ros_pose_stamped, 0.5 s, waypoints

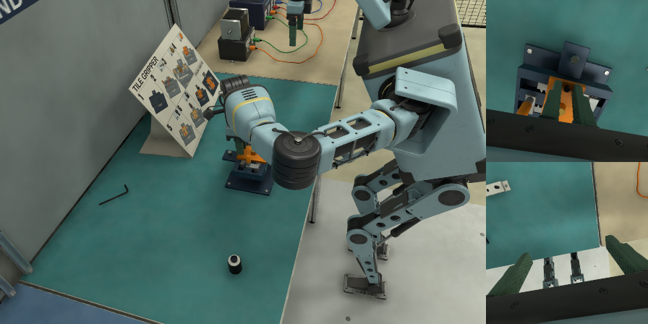R 409 -139 257, 0 0 -100, 0 -100 0, 110. L 488 276 92, 0 0 -100, 5 -100 0, 17. Base. Camera 176 1073 880, 26 -66 -70, -95 -30 -7
right_pose: {position: {x: 0.4093, y: -0.1388, z: 0.2572}, orientation: {x: -1.000, y: 0.000, z: -0.002, w: 0.001}}
right_gripper: {position: 0.1100}
left_pose: {position: {x: 0.4876, y: 0.2758, z: 0.0922}, orientation: {x: -1.000, y: -0.024, z: -0.002, w: 0.001}}
left_gripper: {position: 0.0169}
base: {forward: 0.0000, left: 0.0000, turn_left: 0.000}

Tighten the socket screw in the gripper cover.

right_pose: {position: {x: 0.4094, y: -0.1391, z: 0.2559}, orientation: {x: -1.000, y: 0.000, z: 0.000, w: 0.000}}
left_pose: {position: {x: 0.4872, y: 0.2758, z: 0.0900}, orientation: {x: -0.836, y: -0.549, z: -0.002, w: 0.001}}
